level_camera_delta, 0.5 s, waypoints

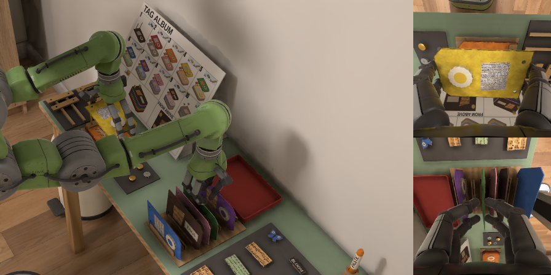R 78 1114 948, 0 100 0, -81 0 -59, 7, tips 18 -12 146, 18 12 147, -18 12 147, -18 -12 146. L -183 1146 1240, 2 100 1, -58 0 81, 126, tips 18 82 142, 18 -83 140, -18 -83 140, -18 83 140. Base. Camera 1239, 5 70 72, 100 -8 0

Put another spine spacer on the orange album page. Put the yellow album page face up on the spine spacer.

R499500500500500500500i500500500m500500500r500500500 L494524508499499502500t500497502i500504502m500506503r500495502 B500500500
